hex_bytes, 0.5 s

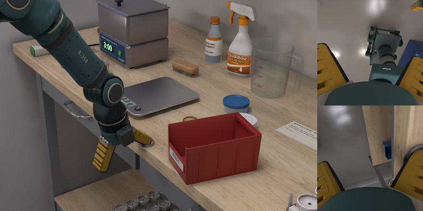R -79 666 1048, 20 97 14, 80 -24 55, 87. L -305 302 1153, 0 100 0, 57 0 -82, 87. Camera 1551, 0 45 89, 100 0 0

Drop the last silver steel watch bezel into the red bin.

7FA94A7C244080F7FCC6A800801800800800800009
